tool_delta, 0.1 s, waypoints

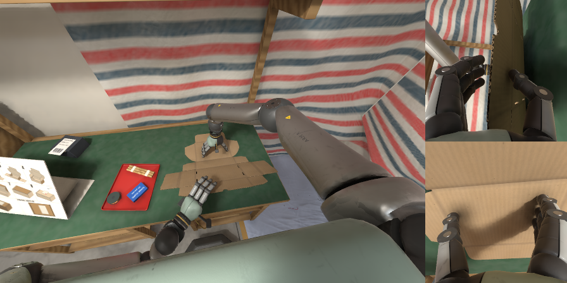R 15 707 514, 0 100 0, -99 0 -16, 126, tips 0 -76 145, 23 74 147, 0 74 146, -23 74 147. L -13 571 237, 58 4 81, 1 100 -5, 40, tips 0 30 145, 23 -27 147, 0 -27 147, -23 -27 147. Base. Head -10 50. Camera 1467, 0 77 64, 100 0 0

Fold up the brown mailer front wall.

R500500501501501500500t500501500i500500500m500500500r500500500 L499499501500500500499t500499500i500500500m500500500r500500500 B500500500 E497501
